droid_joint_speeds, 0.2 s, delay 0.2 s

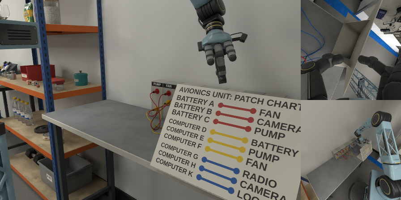R joints 62 53 9 86 132 -57 -26, 347 -694 291, -48 -22 -85, -87 2 49, 36, tips 0 -30 157, 30 124 157, 0 29 160, -30 125 157. Torso joints 790. Base. Camera -469 -713 412, 92 31 -24, 32 -95 -1

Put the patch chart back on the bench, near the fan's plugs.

[0.25, 0.20, 0.08, -0.51, 0.41, -0.50, -0.14, 0.77, 0.000, 0.000, 0.000, 0.000, 0.000, 0.000, 0.000, 0.000, 0.000, 0.000, 0.000, 0.000, 0.000, 0.000, 0.000, 0.00]
